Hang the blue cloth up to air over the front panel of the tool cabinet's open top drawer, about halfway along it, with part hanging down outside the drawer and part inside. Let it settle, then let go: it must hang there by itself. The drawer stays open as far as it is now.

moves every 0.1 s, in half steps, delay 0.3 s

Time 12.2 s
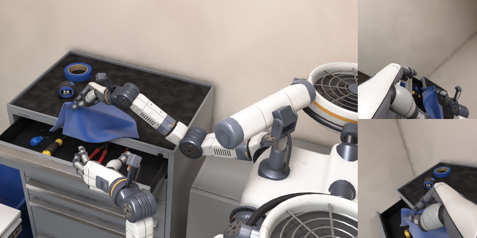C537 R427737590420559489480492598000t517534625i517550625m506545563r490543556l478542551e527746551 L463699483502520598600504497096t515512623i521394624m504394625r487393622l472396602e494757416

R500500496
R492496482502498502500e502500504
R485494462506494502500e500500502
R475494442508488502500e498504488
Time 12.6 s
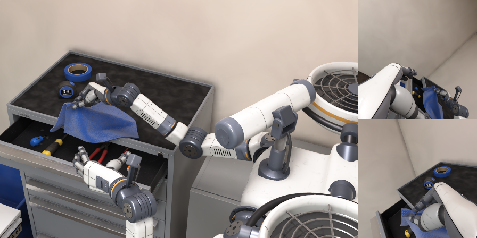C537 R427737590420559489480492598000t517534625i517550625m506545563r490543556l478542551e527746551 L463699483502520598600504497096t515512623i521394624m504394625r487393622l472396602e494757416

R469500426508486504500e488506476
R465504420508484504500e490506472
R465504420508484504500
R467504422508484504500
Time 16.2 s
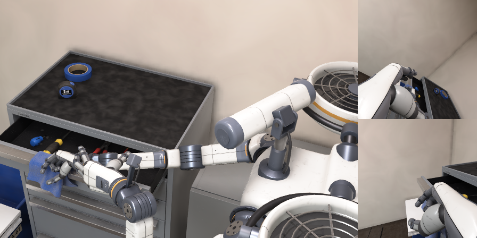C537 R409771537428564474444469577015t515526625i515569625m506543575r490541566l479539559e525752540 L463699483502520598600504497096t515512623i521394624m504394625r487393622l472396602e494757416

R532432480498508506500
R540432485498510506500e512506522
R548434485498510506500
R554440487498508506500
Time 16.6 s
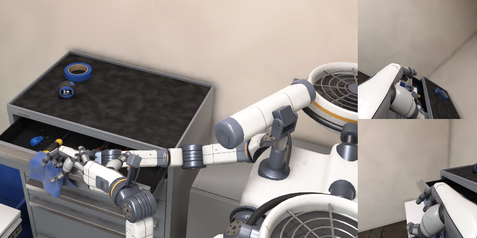C537 R412762534426563475447468578029t515516625i515577625m506543575r490540566l479539560e526753543 L463699483502520598600504497096t515512623i521394624m504394625r487393622l472396602e494757416

R554446489498508506500
R544458493500508506500
R528472494500504504500
R512488498
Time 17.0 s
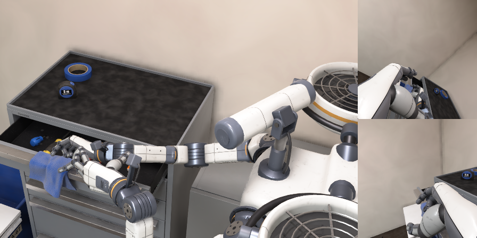C537 R423748531421558480454467582029t515516625i515578625m506543575r490540566l479539560e529755547 L463699483502520598600504497096t515512623i521394624m504394625r487393622l472396602e494757416

hold
hold
hold
hold
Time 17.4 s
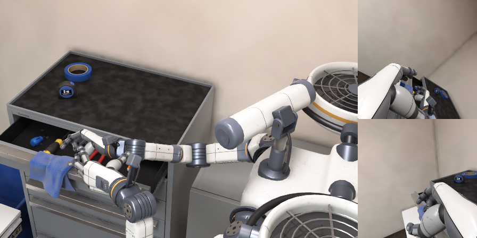C537 R429741530419556482458466584030t515516625i515578625m506543575r490540566l479539560e530757548 L463699483502520598600504497096t515512623i521394624m504394625r487393622l472396602e494757416

hold
hold
hold
hold
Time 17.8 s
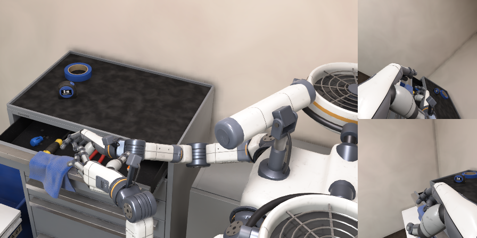C537 R429741530419556482458466584030t515516625i515578625m506543575r490540566l479539560e530757548 L463699483502520598600504497096t515512623i521394624m504394625r487393622l472396602e494757416

hold
hold
hold
hold
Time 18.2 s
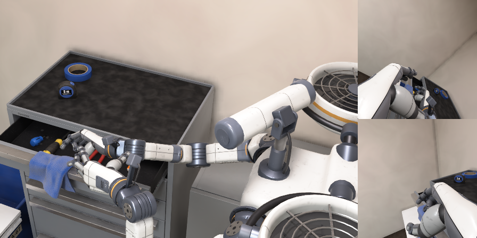C537 R429741530419556482458466584030t515516625i515578625m506543575r490540566l479539560e530757548 L463699483502520598600504497096t515512623i521394624m504394625r487393622l472396602e494757416

hold
hold
hold
hold
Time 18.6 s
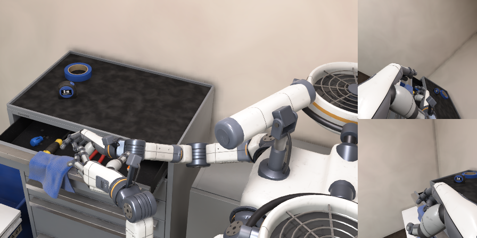C537 R429741530419556482458466584030t515516625i515578625m506543575r490540566l479539560e530757548 L463699483502520598600504497096t515512623i521394624m504394625r487393622l472396602e494757416

hold
hold
hold
hold
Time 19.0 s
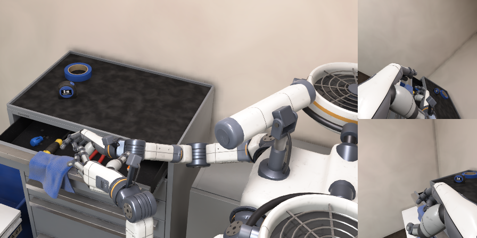C537 R429741530419556482458466584030t515516625i515578625m506543575r490540566l479539560e530757548 L463699483502520598600504497096t515512623i521394624m504394625r487393622l472396602e494757416

hold
hold
hold
hold
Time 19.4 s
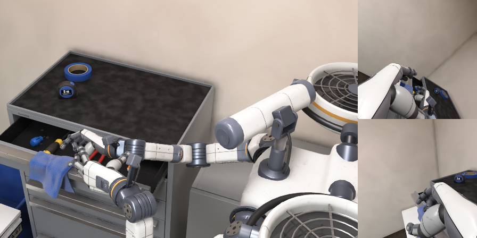C537 R429741530419556482458466584030t515516625i515578625m506543575r490540566l479539560e530757548 L463699483502520598600504497096t515512623i521394624m504394625r487393622l472396602e494757416

done
